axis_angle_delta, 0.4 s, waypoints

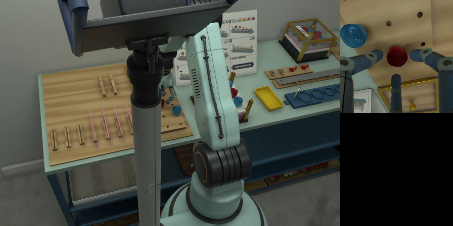R 462 -4 78, 0 0 -100, 72 69 0, 48, tips 0 -32 147, 28 16 146, -28 16 147. Base. Camera -389 317 1030, 60 -26 -75, -32 -94 7

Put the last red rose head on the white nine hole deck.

position: 0.1 0.1 -3.0; rotation: 0.53 -0.81 -0.25 0.1; gripper: 4.8; thumb: 0.0 0.0 -0.1; index: 0.0 -0.1 0.0; middle: 0.0 0.0 -0.1
base: 0.0 0.0 0.0
